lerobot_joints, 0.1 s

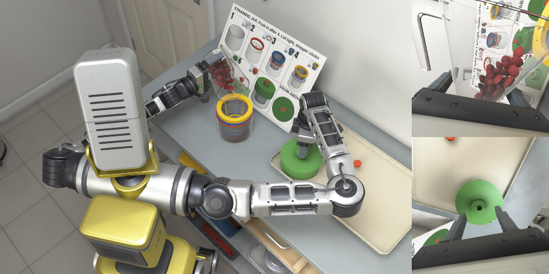R joints -46 98 49 108 96 -91 -64, 372 -414 113, 0 0 -100, -100 3 0, 64. L joints 49 10 -54 98 -2 -35 127, 568 -105 221, 78 -62 3, 10 8 -99, 100. Torso joints 423. Base. Camera -415 -371 1229, 55 20 -81, 24 -97 -7
{"right_j1.pos": -46.4, "right_j2.pos": 98.4, "right_j3.pos": 49.1, "right_j4.pos": 108.2, "right_j5.pos": 96.3, "right_j6.pos": -90.5, "right_j7.pos": -63.9, "right_grip.pos": 58, "left_j1.pos": 48.7, "left_j2.pos": 9.9, "left_j3.pos": -54.0, "left_j4.pos": 98.3, "left_j5.pos": -1.8, "left_j6.pos": -35.0, "left_j7.pos": 126.7, "left_grip.pos": 91, "t1.pos": 422.9, "forward.pos": 0.0, "left.pos": 0.0, "turn_left.pos": 0.0}

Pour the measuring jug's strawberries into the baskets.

{"right_j1.pos": -46.4, "right_j2.pos": 98.3, "right_j3.pos": 49.1, "right_j4.pos": 108.2, "right_j5.pos": 96.2, "right_j6.pos": -90.5, "right_j7.pos": -63.9, "right_grip.pos": 58, "left_j1.pos": 48.8, "left_j2.pos": 10.1, "left_j3.pos": -54.1, "left_j4.pos": 98.6, "left_j5.pos": -2.0, "left_j6.pos": -35.1, "left_j7.pos": 126.3, "left_grip.pos": 77, "t1.pos": 423.0, "forward.pos": 0.0, "left.pos": 0.0, "turn_left.pos": 0.0}
